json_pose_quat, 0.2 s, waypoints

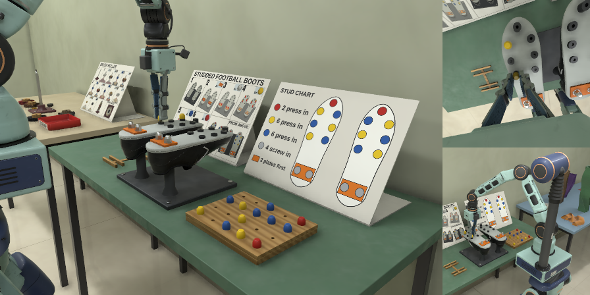R 487 201 174, 0 0 -100, 4 -100 0, 16. Base. Camera -37 -772 404, 58 76 -30, 79 -61 0
{"arm": {"position": [0.487, 0.201, 0.174], "rotation": [0.002, -1.000, -0.021, 0.002], "gripper": 0.016}, "base": [0.000, 0.000, 0.000]}

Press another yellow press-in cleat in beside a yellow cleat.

{"arm": {"position": [0.486, 0.202, 0.167], "gripper": 0.000}}
